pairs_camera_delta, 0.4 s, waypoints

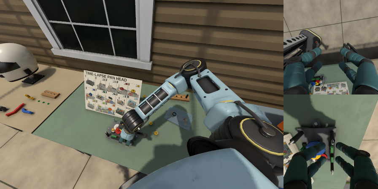R -86 236 572, -23 60 77, -27 72 -64, 21, tips 19 -19 131, 19 19 131, -19 18 131, -19 -19 131. L -500 319 123, 0 67 75, -91 -32 28, 40, tips 19 28 131, 19 -28 131, -19 -28 131, -19 27 131. Base. Head -30 48. Camera 677, 0 -67 -74

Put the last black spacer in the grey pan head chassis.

R: position x=+67 y=-60 z=+16 rotation rx=+0.0 ry=+5.6 rz=+6.3 grip=+2 thumb thumb_x=+0 thumb_y=-2 thumb_z=+0 index index_x=+0 index_y=+1 index_z=+0 middle middle_x=+0 middle_y=+2 middle_z=+0 ring ring_x=+0 ring_y=-2 ring_z=+0 | L: position x=+0 y=+0 z=+0 grip=+1 thumb thumb_x=+0 thumb_y=+0 thumb_z=+0 index index_x=+0 index_y=+0 index_z=+0 middle middle_x=+0 middle_y=+0 middle_z=+0 ring ring_x=+0 ring_y=+1 ring_z=+0 | base forward=+0 left=+0 turn_left=+0.0
